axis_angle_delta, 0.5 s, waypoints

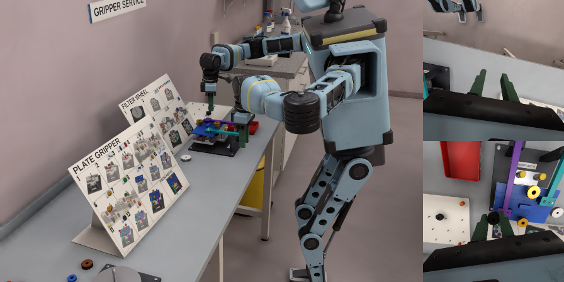R 508 -137 139, 0 0 -100, -9 100 0, 25. L 352 272 173, 0 0 -100, 25 97 0, 33. Base. Camera 337 1596 828, 9 -89 -44, -100 -9 -1

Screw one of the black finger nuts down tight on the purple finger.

right position: 0.0 2.2 -1.4; rotation: 0.64 -0.60 -0.48 0.2; gripper: 0.0
left position: 0.0 0.0 0.0
